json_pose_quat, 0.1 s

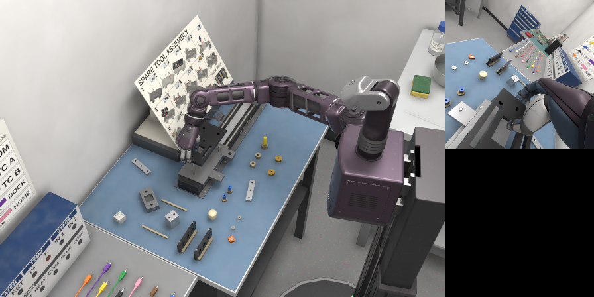R 570 -187 1002, -3 -2 -100, 28 96 -3, 36, tips 11 14 105, 19 63 105, 4 63 105, -8 36 47, -18 35 43. Base. Camera 199 943 2391, 15 -64 -75, -98 -21 -2
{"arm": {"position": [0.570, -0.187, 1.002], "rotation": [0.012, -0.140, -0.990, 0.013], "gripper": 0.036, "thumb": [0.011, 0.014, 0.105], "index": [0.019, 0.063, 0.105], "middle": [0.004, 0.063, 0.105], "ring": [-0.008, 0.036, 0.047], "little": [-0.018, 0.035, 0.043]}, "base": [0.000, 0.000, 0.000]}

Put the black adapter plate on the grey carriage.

{"arm": {"position": [0.569, -0.187, 0.999], "rotation": [0.012, -0.143, -0.989, 0.016], "gripper": 0.021, "thumb": [0.016, 0.058, 0.085], "index": [0.018, 0.041, 0.099], "middle": [0.004, 0.040, 0.096], "ring": [-0.009, 0.035, 0.047], "little": [-0.018, 0.034, 0.043]}}
